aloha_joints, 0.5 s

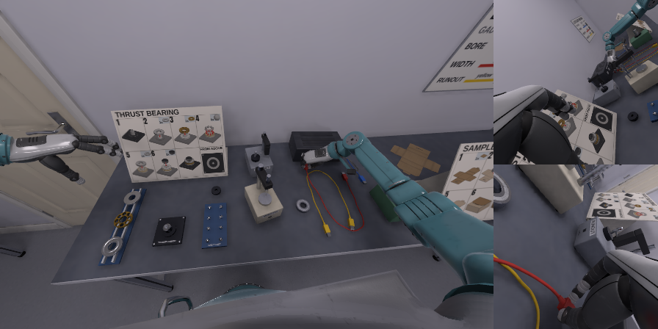R joints 37 39 -24 62 83 -65 -93, 549 -350 43, 33 -4 -94, 24 97 4, 3, tips 16 32 124, 16 57 125, 6 45 63. L joints 29 46 8 97 94 -90 -46, 460 330 271, 16 -30 -94, -44 83 -34, 96, tips 15 12 123, 21 -106 124, 4 -106 125. Torso joints 397. Base. Camera 117 -12 601, 65 -10 -75, -16 -99 0
[0.511, 0.800, 0.135, 1.688, 1.642, -1.575, -0.802, 1.00, 0.015, 0.012, 0.123, 0.021, -0.106, 0.124, 0.004, -0.106, 0.125, 0.649, 0.685, -0.418, 1.088, 1.448, -1.130, -1.621, 0.04, 0.016, 0.032, 0.124, 0.016, 0.057, 0.125, 0.006, 0.045, 0.063, 0.397, 0.000, 0.000, 0.000]

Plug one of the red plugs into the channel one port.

[0.511, 0.799, 0.135, 1.688, 1.643, -1.575, -0.802, 1.00, 0.015, 0.012, 0.123, 0.021, -0.106, 0.124, 0.004, -0.106, 0.125, 0.722, 0.639, -0.433, 0.976, 1.436, -1.137, -1.664, 0.00, 0.021, 0.063, 0.111, 0.022, 0.030, 0.111, 0.006, 0.045, 0.063, 0.397, 0.000, 0.000, 0.000]
